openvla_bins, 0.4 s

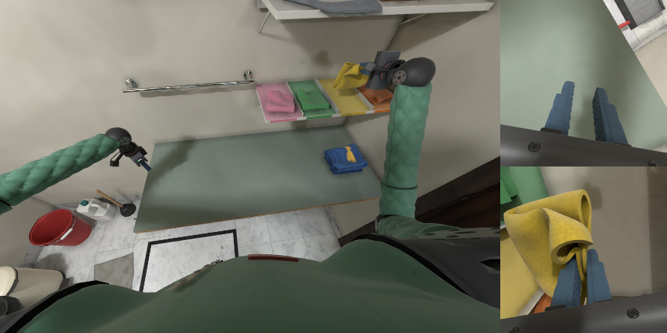R 433 -381 642, -15 -58 80, -4 -80 -59, 9. L -531 2 857, 5 57 82, -75 -52 41, 22. Base. Head -9 54. Camera 1603, 0 -58 -82

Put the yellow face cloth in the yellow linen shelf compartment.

149 99 164 119 129 127 10 128 128 128 128 128 128 52 128 128 128 128 128
